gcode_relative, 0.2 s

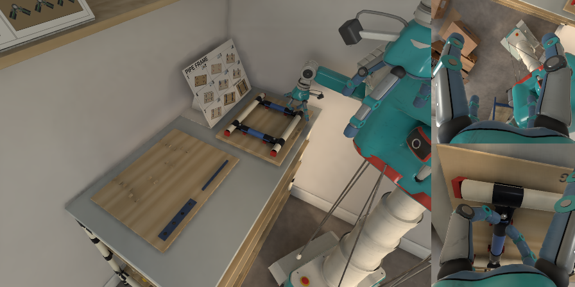R -41 -598 862, 3 -6 -100, 99 -12 4, 15, tips 0 -14 111, 100 0 105, 0 14 111, -99 0 106. L 417 -18 1390, 0 0 -100, 0 -100 0, 126, tips 0 73 123, 73 0 123, 0 -73 123, -73 0 123. Base. Camera 770 129 1616, -33 -64 -70, -89 45 0

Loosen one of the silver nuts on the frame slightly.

T1 G91 G1 X0.7 Y0.8 Z-13.5 A0.0 B0.0 C0.5 S15.7
